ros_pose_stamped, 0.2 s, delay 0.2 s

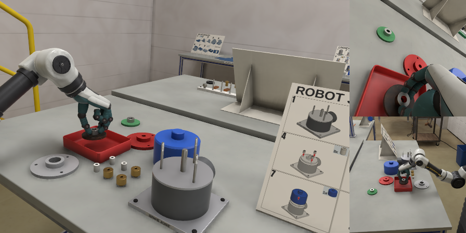R 564 -277 63, 0 0 -100, 96 -27 0, 17, tips 14 29 124, 24 63 125, 6 60 124, -10 43 56, -22 42 51. Base. Camera 79 -900 387, 77 54 -33, 60 -80 8
pose: {position: {x: 0.5644, y: -0.2773, z: 0.0628}, orientation: {x: -0.796, y: -0.606, z: 0.001, w: 0.002}}
gripper: {position: 0.0174}
thumb: {thumb_x: 0.0137, thumb_y: 0.0294, thumb_z: 0.1237}
index: {index_x: 0.0235, index_y: 0.0634, index_z: 0.1252}
middle: {middle_x: 0.0064, middle_y: 0.0601, middle_z: 0.1242}
ring: {ring_x: -0.0100, ring_y: 0.0432, ring_z: 0.0561}
little: {little_x: -0.0216, little_y: 0.0418, little_z: 0.0510}
base: {forward: 0.0000, left: 0.0000, turn_left: 0.000}

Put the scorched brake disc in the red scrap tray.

pose: {position: {x: 0.5640, y: -0.2776, z: 0.0383}, orientation: {x: -0.796, y: -0.605, z: 0.000, w: 0.002}}
gripper: {position: 0.0024}
thumb: {thumb_x: 0.0177, thumb_y: 0.0474, thumb_z: 0.1187}
index: {index_x: 0.0218, index_y: 0.0520, index_z: 0.1214}
middle: {middle_x: 0.0063, middle_y: 0.0559, middle_z: 0.1224}
ring: {ring_x: -0.0102, ring_y: 0.0431, ring_z: 0.0558}
little: {little_x: -0.0209, little_y: 0.0410, little_z: 0.0516}
